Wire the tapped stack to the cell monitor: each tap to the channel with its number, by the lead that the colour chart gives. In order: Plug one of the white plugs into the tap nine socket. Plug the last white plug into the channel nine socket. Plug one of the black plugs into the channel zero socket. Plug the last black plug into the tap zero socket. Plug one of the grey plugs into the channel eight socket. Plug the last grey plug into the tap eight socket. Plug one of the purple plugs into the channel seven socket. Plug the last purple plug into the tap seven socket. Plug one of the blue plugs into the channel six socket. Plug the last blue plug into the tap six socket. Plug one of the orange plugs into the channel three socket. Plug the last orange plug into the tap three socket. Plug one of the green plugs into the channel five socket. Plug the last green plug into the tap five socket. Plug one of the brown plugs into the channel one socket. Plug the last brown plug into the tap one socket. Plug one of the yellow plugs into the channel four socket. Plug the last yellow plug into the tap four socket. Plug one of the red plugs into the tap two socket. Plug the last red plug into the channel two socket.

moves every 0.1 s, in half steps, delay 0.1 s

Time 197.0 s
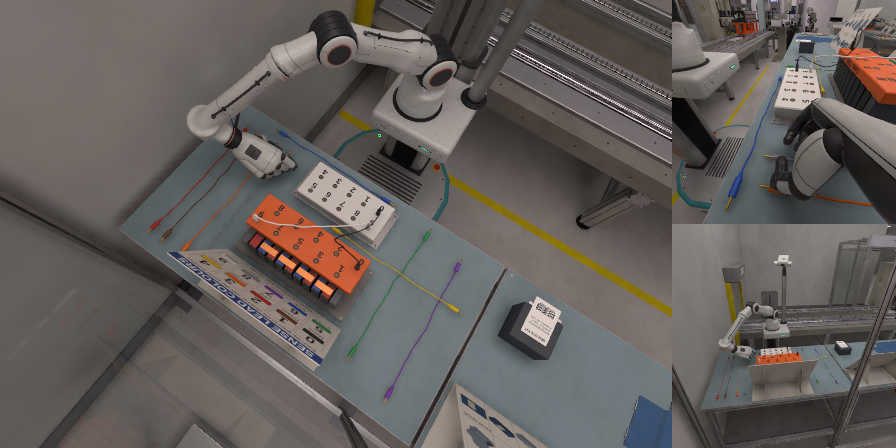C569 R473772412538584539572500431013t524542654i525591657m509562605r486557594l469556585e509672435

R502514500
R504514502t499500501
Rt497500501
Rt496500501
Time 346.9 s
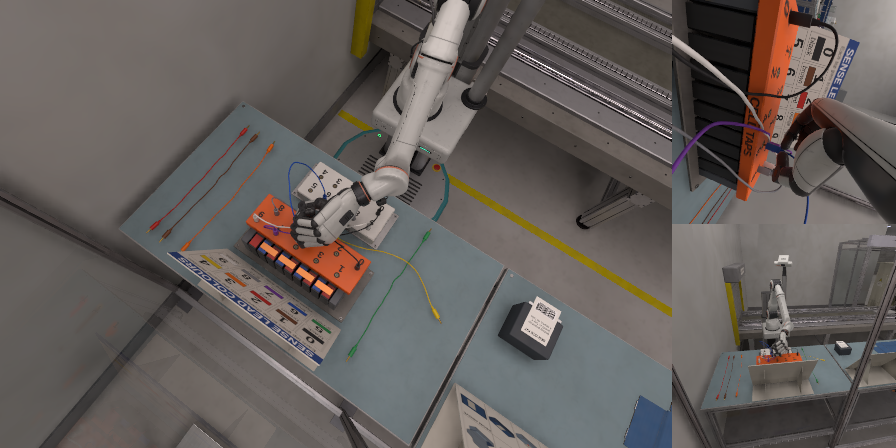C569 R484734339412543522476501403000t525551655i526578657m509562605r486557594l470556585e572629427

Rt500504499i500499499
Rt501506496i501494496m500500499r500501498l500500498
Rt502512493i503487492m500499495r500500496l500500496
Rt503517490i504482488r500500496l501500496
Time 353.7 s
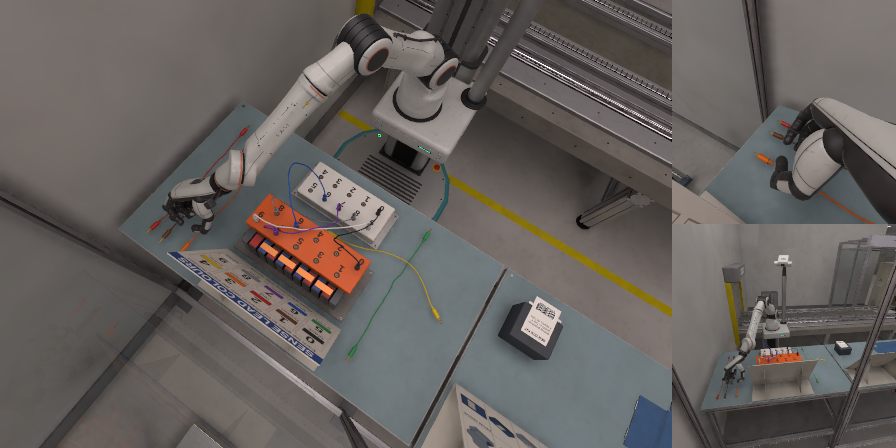C569 R406761343478584450409500541012t524543654i525591657m509562605r486557594l470555584e526659418

hold
R502500502
hold
hold
R500500494
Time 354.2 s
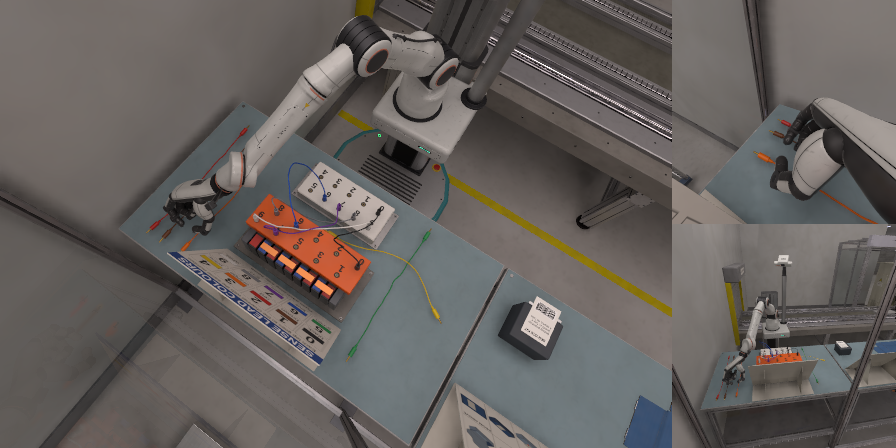C569 R406762343478584450409500541012t524543654i525591657m509562605r486557594l470555584e526659418

R496504488
R490510478500502500500
R484516470
R484528464502502500500
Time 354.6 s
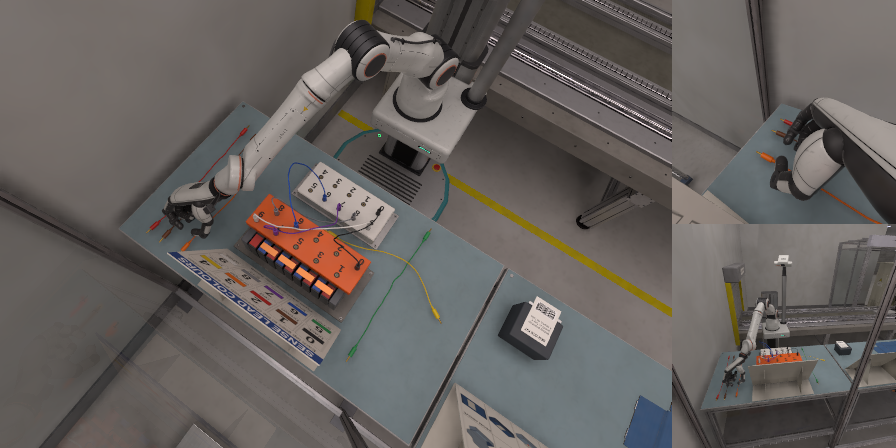C569 R405763340478584450409500541012t524543654i525591657m509562605r486557594l470555584e525662416

R484536466502504502500
R490538478
R496534490
R500524498
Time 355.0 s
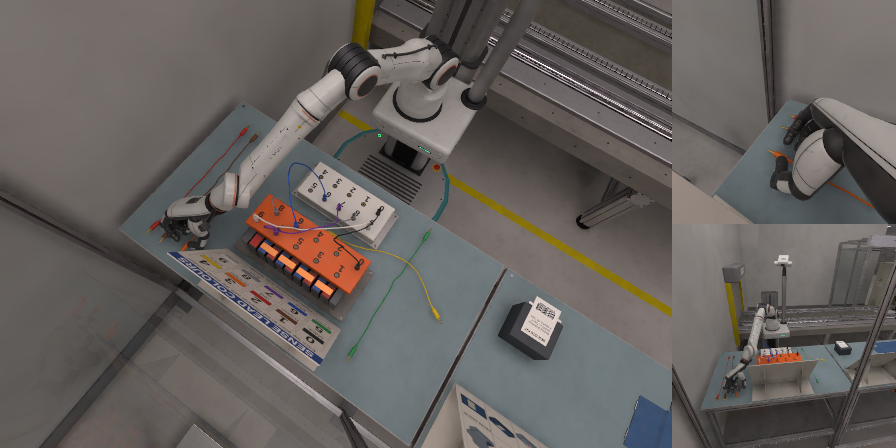C569 R402771333477584452410500543012t524543654i525591657m509562605r486557594l470555584e521672411

R502518500
R502512502
R500508502
hold
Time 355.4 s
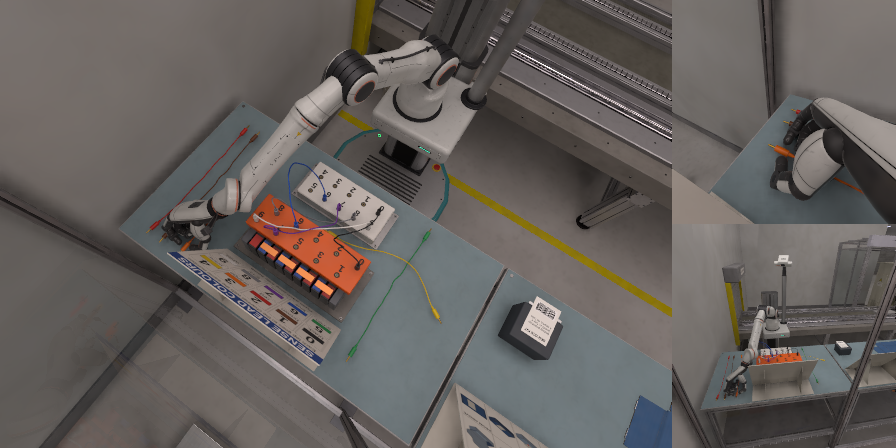C569 R401776333477584451410500543012t524543654i525591656m509562605r486557594l470555584e520675410

hold
Rt500502500i500497500
Rt500504500i501495500
hold
Rt500504500i501495500
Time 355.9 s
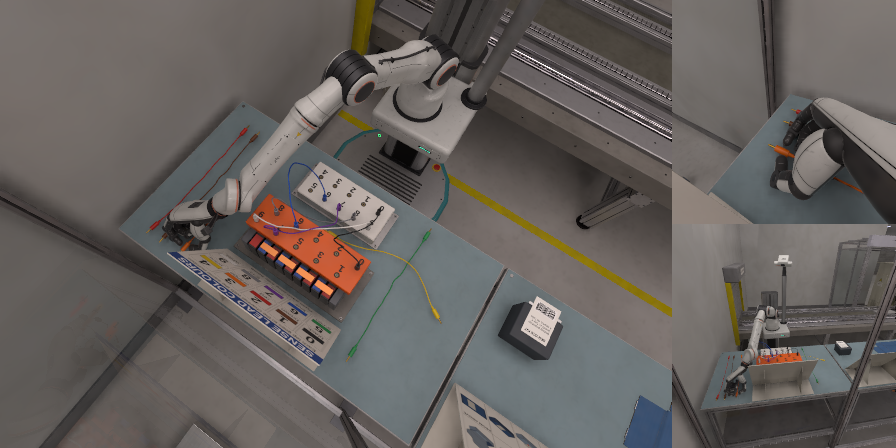C569 R401776333476584451410499543009t525545654i525587656m509562605r486557594l470555584e520675410

R502502502i500495500
Ri500495500
Rt499503500i500495500
Rt499504500i500495500
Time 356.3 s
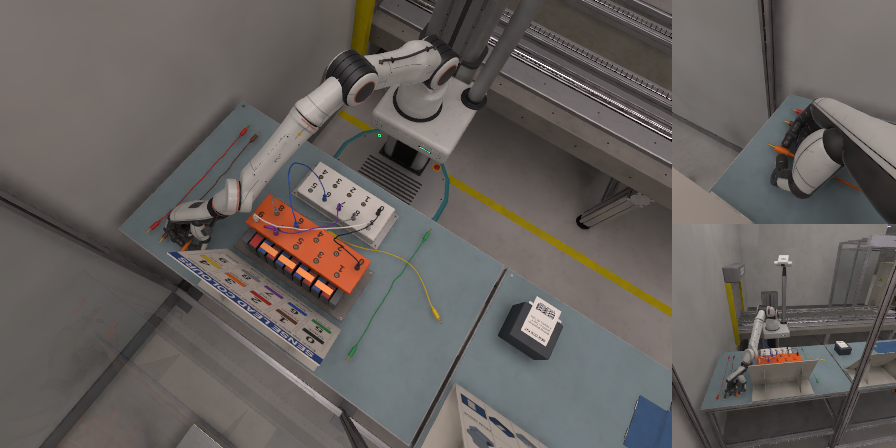C569 R402776333476584451410500543004t525547654i526582657m509562605r486557594l470555584e520675410

Rt499504500i500501500
R500502502500500500500t499505500i500502500
Rt499501499i500497499
Rt500502498i501494498m500500497r500500497l501501498
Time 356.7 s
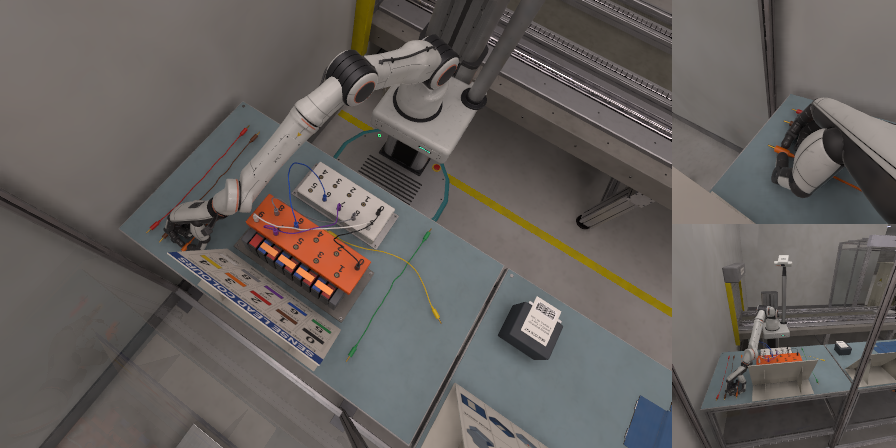C569 R401776333477584451410500543000t525550655i526581657m509562606r486557594l470555584e520675410

Rt500504498i501492497m500499495r500500496l501501496
Rt500505498i501494497r500500496
R502500504t500506498i501495498m500500495r500500496l501501496
R502492504m500500495r500500496l501501497
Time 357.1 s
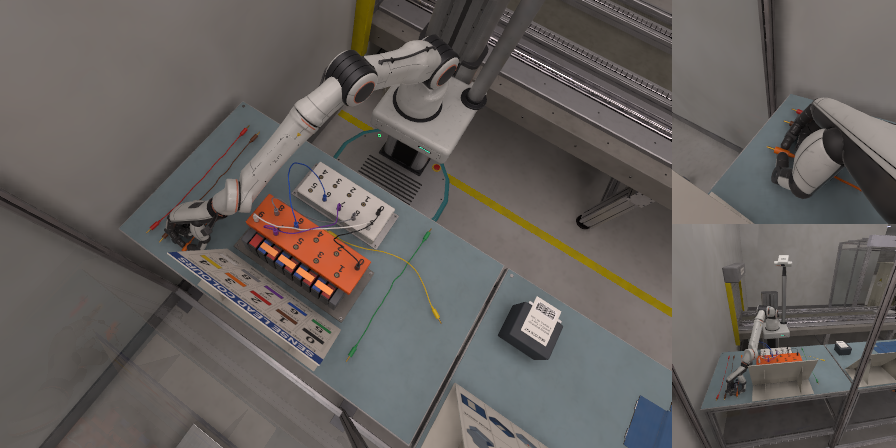C569 R401776333477584451410500543000t525550654i526577656m509561601r486557589l470556581e520675410

R504482506m500500496r500501496l501501497
R506464508498500502500t500505499m500500496r500501496l500501497
R510446512t500503500i500497499m500500496r500501496l500500497
R516430520498502502500t501502500i500498499m500501497r499501497l500501497
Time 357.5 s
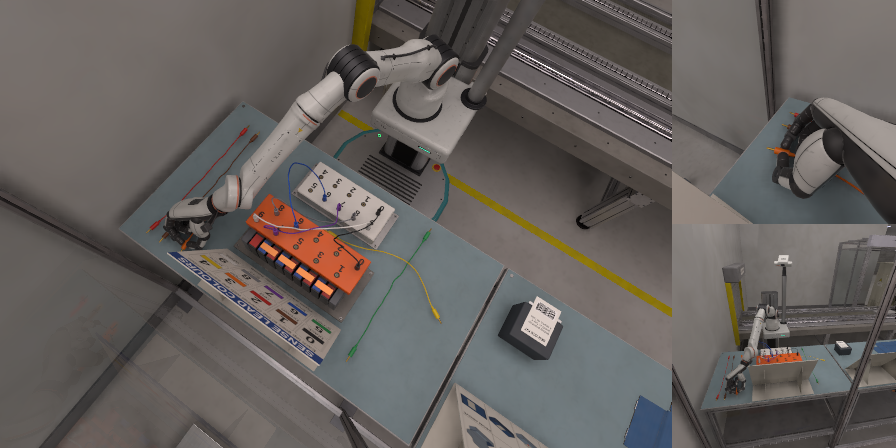C569 R402771334476583450410499543000t524550654i526578657m509562595r486558584l470558576e521672411

R522416530i500497499r499502499l500500499
R531406544498502500500t501504498i501496498
R539398557498502500500m500501499r500501499
R547392569500502502500t501505498i501495497m500501498r500501498l500501499
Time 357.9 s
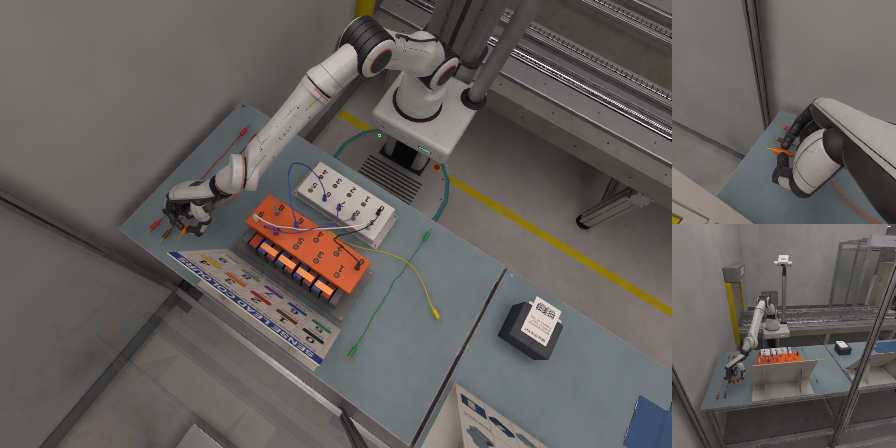C569 R407753341474582449411499545000t524550654i526578657m509563592r486560583l469558575e528658417

R551392579504502502500m500501498l500501498
R557394589510500506500t501506498i501494497m500501498r500501498
R559402593514498508500
R561410599522496512500
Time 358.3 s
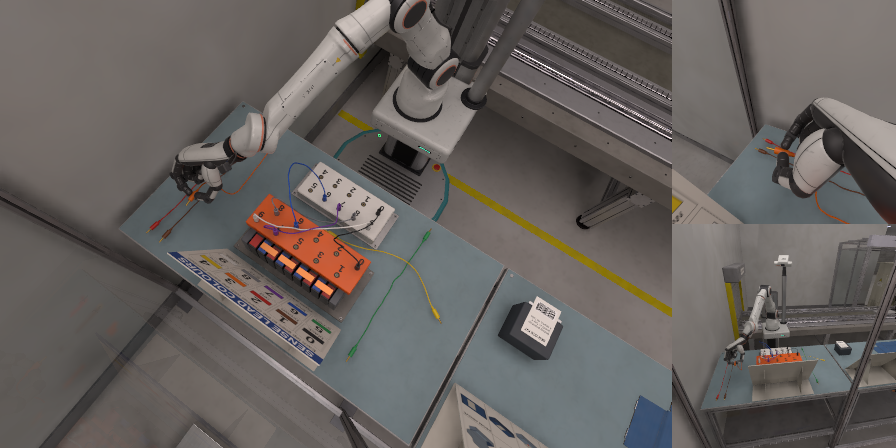C569 R418730358469582453411493545000t524551654i526578657m509564590r486561580l469559573e543639429

R563418603528494514500i501494497m500500499
R565426605534492518500
R567428605540488523500
R569430601544488527500
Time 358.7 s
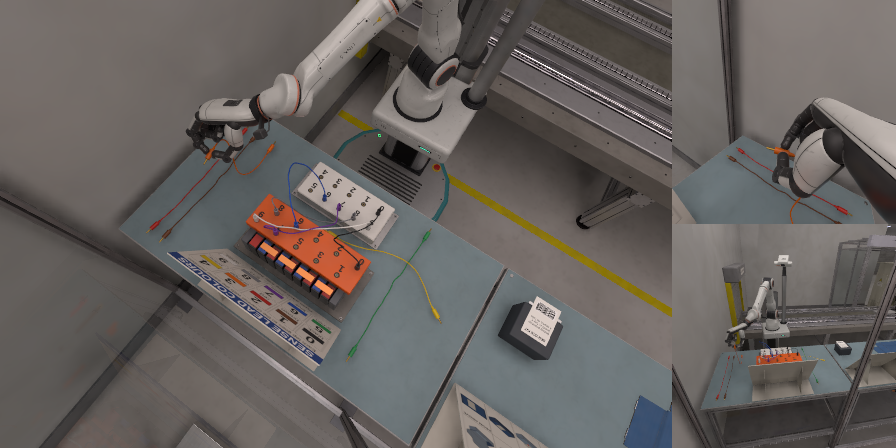C569 R431713381459586469412471537000t524551654i526578657m509564589r486561580l469559573e563626444

R571432597544488529500
R575430591542488529500
R573428585540488531500
R565428571538490533500
